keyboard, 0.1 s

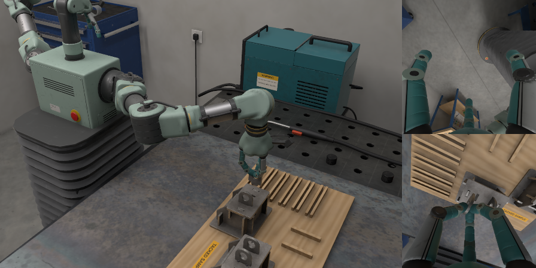R 160 731 942, 6 100 8, -63 10 -77, 2, tips 0 -11 146, 6 5 145, -6 5 145. L -516 581 1760, 0 100 0, 85 0 -52, 142, tips 0 82 147, 71 -41 147, -71 -41 147. Base. Camera 911, 0 54 84, 100 0 0

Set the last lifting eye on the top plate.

R> a1 f4 s2 q1 z3
